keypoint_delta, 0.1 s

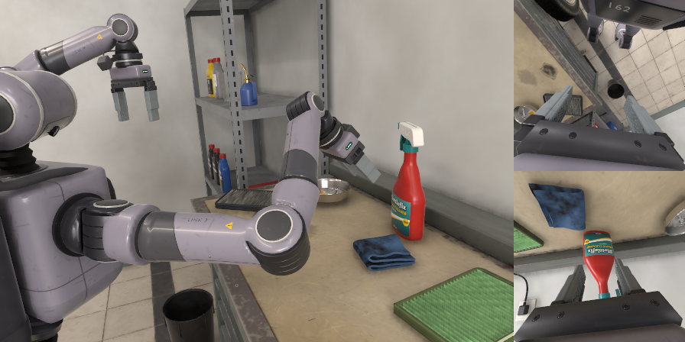R 223 243 744, 64 73 24, -36 1 93, 54. L -312 96 887, 0 100 0, -89 0 45, 94. Camera 421, -2 29 96, 100 8 0

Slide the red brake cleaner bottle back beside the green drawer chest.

R500499500497502499497503499 L500500500
